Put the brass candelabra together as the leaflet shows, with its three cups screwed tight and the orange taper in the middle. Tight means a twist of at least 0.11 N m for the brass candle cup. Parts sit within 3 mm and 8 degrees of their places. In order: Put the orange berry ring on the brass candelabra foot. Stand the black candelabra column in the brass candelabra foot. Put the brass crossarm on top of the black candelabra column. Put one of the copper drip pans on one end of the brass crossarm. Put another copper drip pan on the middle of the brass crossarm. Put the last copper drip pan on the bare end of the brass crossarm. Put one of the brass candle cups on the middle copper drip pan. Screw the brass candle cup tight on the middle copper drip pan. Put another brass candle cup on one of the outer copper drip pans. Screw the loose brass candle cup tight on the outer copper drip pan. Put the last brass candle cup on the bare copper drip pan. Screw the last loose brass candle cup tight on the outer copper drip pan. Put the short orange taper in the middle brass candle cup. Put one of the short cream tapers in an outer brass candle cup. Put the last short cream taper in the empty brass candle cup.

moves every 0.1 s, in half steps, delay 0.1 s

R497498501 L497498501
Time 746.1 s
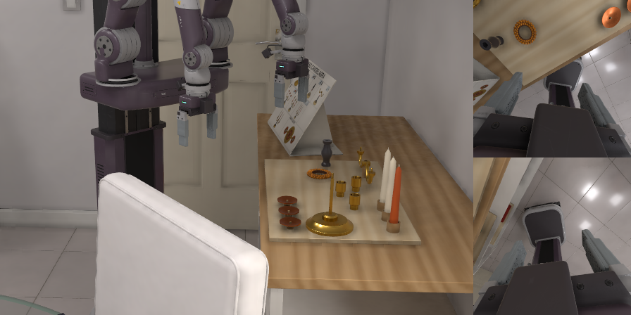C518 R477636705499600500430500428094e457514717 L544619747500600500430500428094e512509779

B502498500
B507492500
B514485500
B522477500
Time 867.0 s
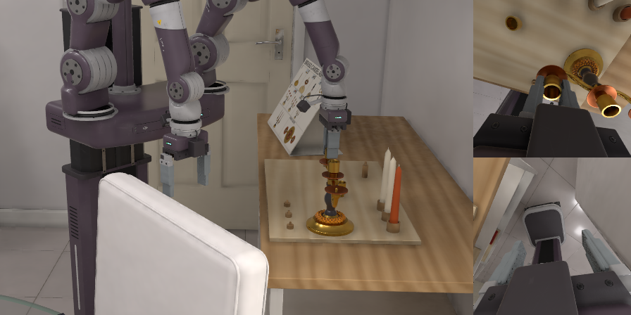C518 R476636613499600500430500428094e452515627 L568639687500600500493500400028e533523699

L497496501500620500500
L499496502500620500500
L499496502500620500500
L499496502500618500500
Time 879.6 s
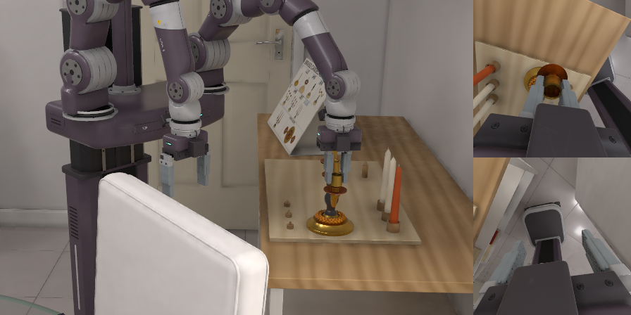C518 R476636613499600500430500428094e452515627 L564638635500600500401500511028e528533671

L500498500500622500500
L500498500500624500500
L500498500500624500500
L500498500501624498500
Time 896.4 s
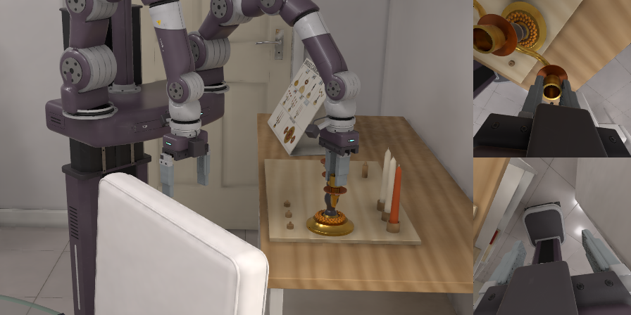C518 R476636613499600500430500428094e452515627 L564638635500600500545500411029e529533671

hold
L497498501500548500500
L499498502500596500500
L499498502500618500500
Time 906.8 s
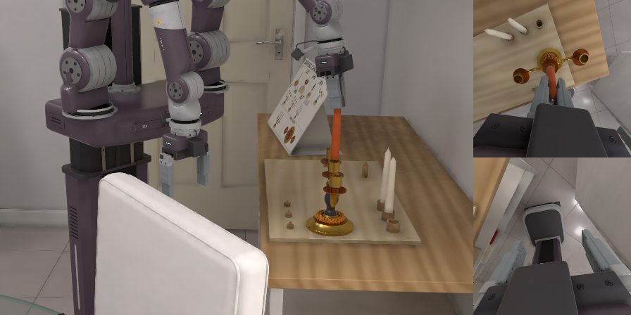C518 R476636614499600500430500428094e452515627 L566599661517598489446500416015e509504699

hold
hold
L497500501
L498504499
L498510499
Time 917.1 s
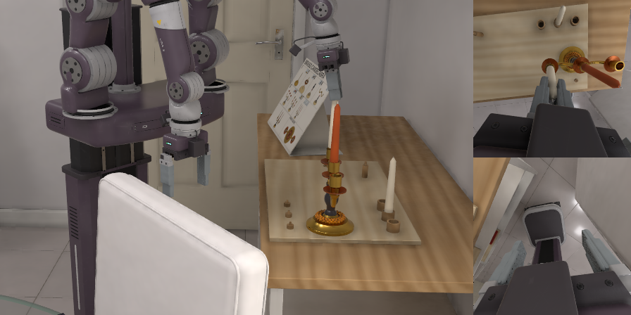C518 R476636613499600500430500428094e452515627 L569600687519598493470499405014e506502708

L497516501
L497520501
L496520500
L496520500
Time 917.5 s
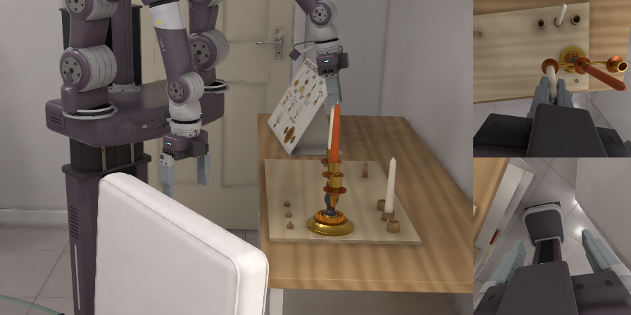C518 R476636613499600500430500428094e452515627 L569604687520598493470500405014e507503707

L497518501
L497510501
hold
hold
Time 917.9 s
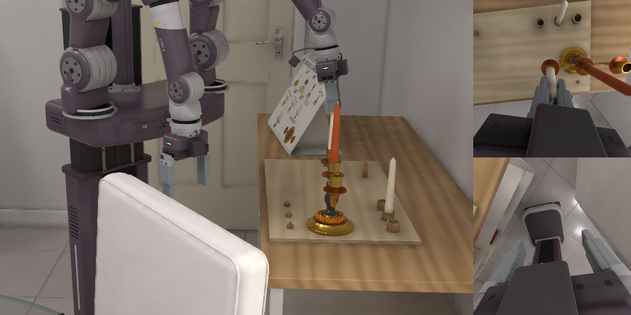C518 R476636613499600500430500428094e452515627 L569607687520598493470500405014e509504707

L496498499500500500525
hold
L497498501
hold
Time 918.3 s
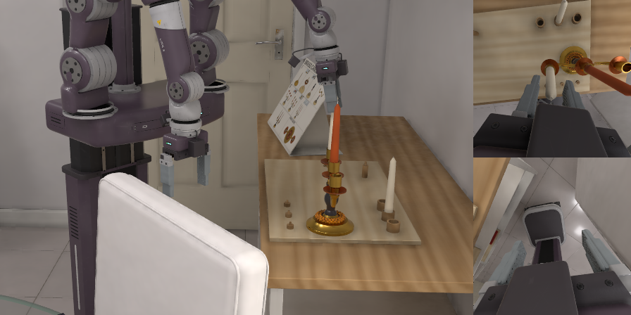C518 R476636613499600500430500428094e452515627 L569607687520598494470500405039e509504707

hold
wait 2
L493490502
L488478504
L483468505
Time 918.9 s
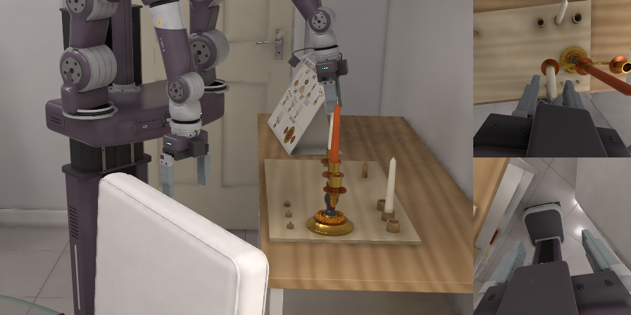C518 R476636613499600500430500428094e452515627 L568606687520598493470500405039e507503708

L486468503
L520482492
L563500479
L585520472
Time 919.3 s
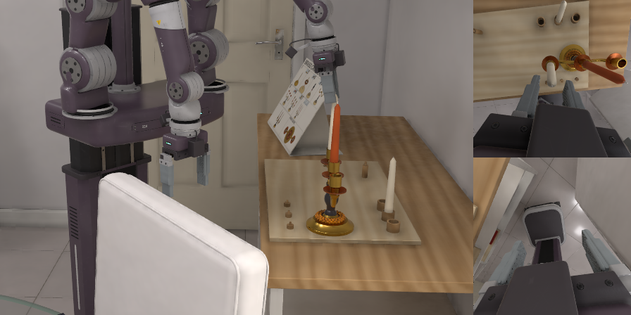C518 R476636614500600500430500428094e452515627 L570601686520598493470500405039e509503707

L590532470500498500500
L588538471
L583542471501498498500
L578548474500498496500
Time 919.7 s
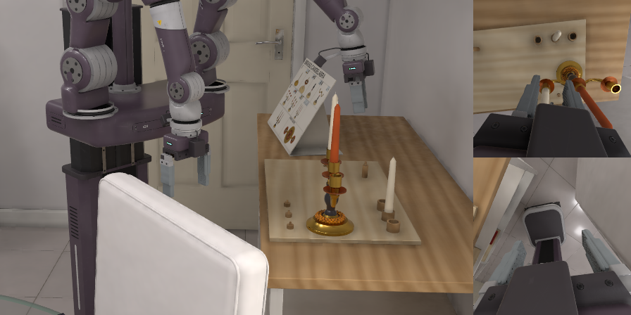C518 R476636613499600500430500428094e452515627 L589608680518598494471500404039e527513701

L573558476500498496500
L563568479499498497500
L551574483499498497500
L532568488
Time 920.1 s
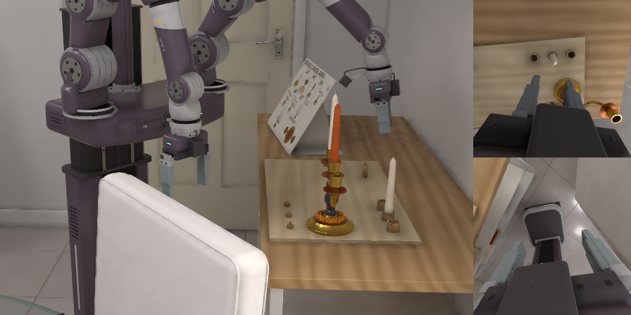C518 R476636613499600500430500428094e452515627 L604621675519598494473500404039e540527696

L515554495
L503528499
hold
hold
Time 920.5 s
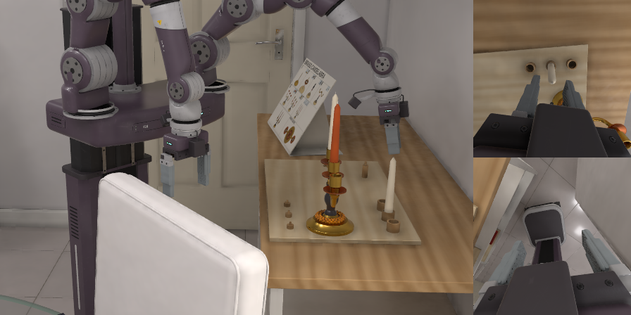C518 R476636614499600500430500428094e452515627 L607630674520598494473500404039e544532695

L496498499
L498502499
L499518497
L498536495
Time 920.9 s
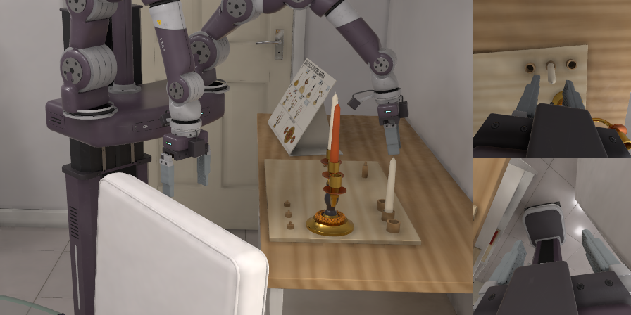C518 R476636613499600500430500428094e452515627 L607631674520598494473500404039e544532695

L497550497
L496552499
L497544501
L497532501
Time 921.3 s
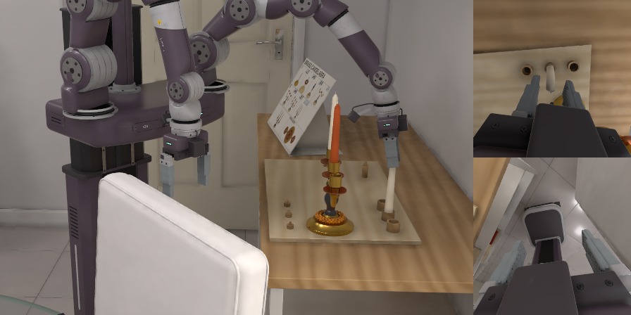C518 R476636613499600500430500428094e452515627 L607640673520598494473500404039e547538694

L497516501
hold
hold
L496496499500500500460
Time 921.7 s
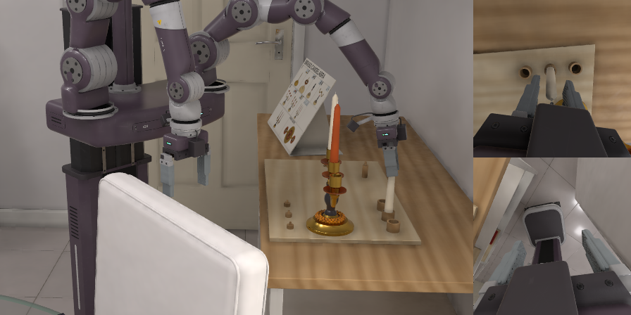C518 R476636614499600500430500428094e452515627 L607645673520598494473500404039e548541694

hold
hold
L497498501
L497496501
L497484501
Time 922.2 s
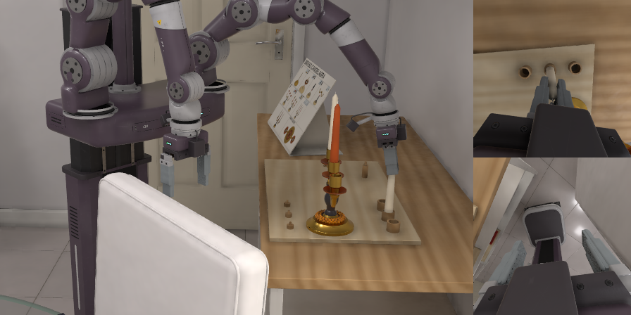C518 R476636613499600500430500428094e452515627 L607645673520598494473500404015e548541693

L498470499
L498456499
L497452501
L497466501
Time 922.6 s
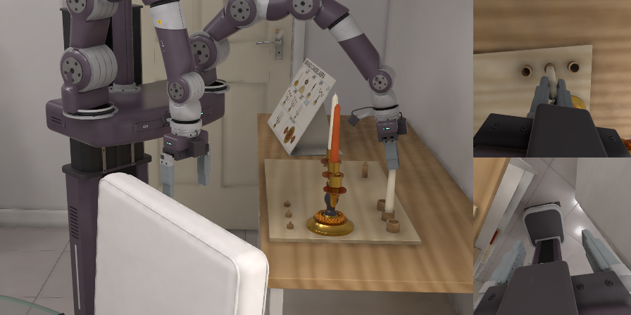C518 R476636613499600500430500428094e452515627 L607640673520598494473500404015e547538694

hold
hold
hold
hold
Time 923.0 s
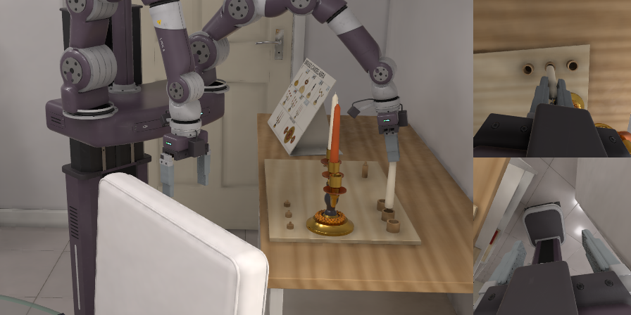C518 R476636613499600500430500428094e452515627 L607636673520598494473500404015e546536694

hold
L490474492500504500500
L483452483500508500500
L466434464500514500500
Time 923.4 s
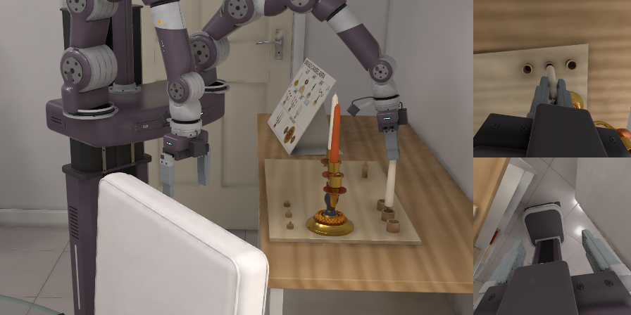C518 R476636614499600500430500428094e452515627 L607633672520598494471500404015e545534694

L450426450500520500500
L442424438500526500500
L438428432500528500500
L435434429499528502500
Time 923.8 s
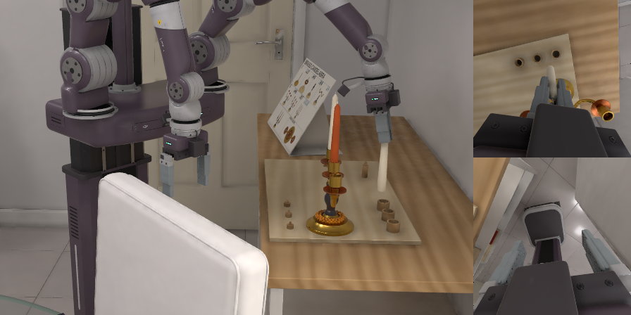C518 R476636613499600500430500428094e452515627 L595617659519598490455500411015e533521691

L435438429499528502500
L434438426499530502500
L432440426499528502500
L430446425499526502500
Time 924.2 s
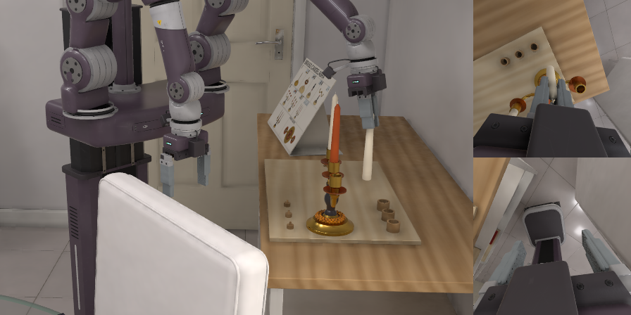C518 R476636613499600500430500428094e452515627 L583606646517598487439500421015e525516688

L432452426500524500500
L441464435500520500500
L454480451499514502500
L474492473
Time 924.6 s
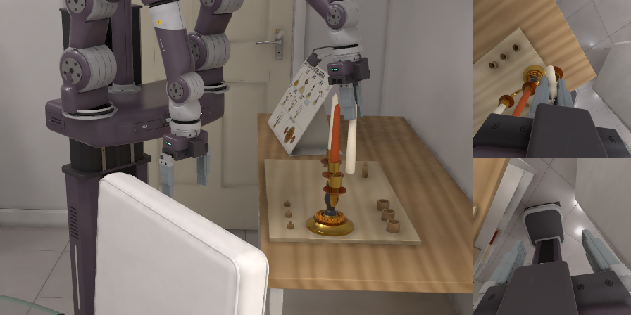C518 R476636613499600500430500428094e452515627 L569597631515598485427500432015e516512684

hold
hold
L499498502
L497498503
